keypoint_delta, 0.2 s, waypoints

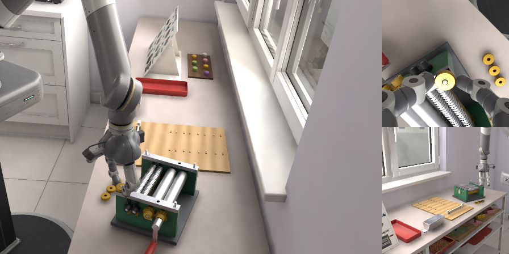R -115 711 789, 1 100 0, -61 0 79, 29, tips 0 -27 176, 30 125 157, 0 25 178, -30 120 161. Base. Camera 858, 6 54 84, 99 -10 0

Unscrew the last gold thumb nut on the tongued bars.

R500500501489499513510499485t500507498i500497503m500492498r500502498
